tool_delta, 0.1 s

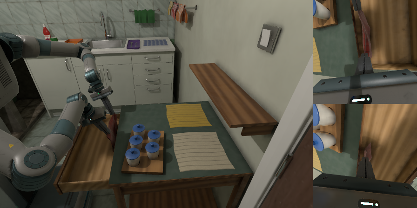R -284 645 715, 31 92 23, -94 34 -8, 2. L -298 645 899, 35 92 -18, -94 35 -7, 2. Base. Camera 1437, -1 54 84, 100 2 0

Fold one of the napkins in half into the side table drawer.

R502519507500500500498 L497518507500500500498 B500500500
